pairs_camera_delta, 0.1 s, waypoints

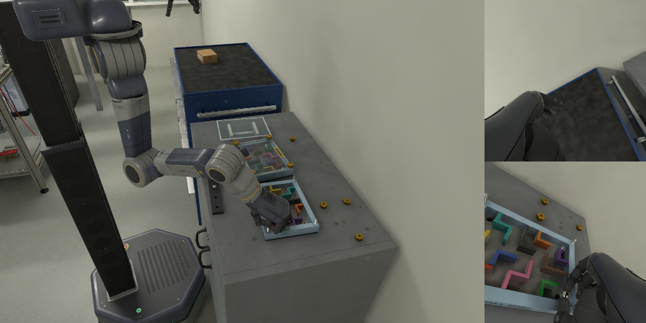R 76 171 801, 0 80 60, 99 8 -10, 2, tips 18 34 106, 18 58 108, 6 44 65, -10 42 57, -22 41 52. L -233 -586 1216, 0 80 60, -90 27 -36, 96, tips 15 12 123, 21 -106 124, 4 -106 125, -13 -107 122, -28 -104 102. Base. Camera 643, 0 -80 -60

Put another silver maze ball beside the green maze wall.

R: position x=+0 y=+0 z=+0 grip=+1 thumb thumb_x=+0 thumb_y=-1 thumb_z=+0 index index_x=+0 index_y=+1 index_z=+0 middle middle_x=+0 middle_y=+0 middle_z=+0 ring ring_x=+0 ring_y=+0 ring_z=+0 little little_x=+0 little_y=+0 little_z=+0 | L: position x=+0 y=+0 z=+0 rotation rx=+0.0 ry=+0.0 rz=+0.0 | base forward=+0 left=+0 turn_left=+0.0
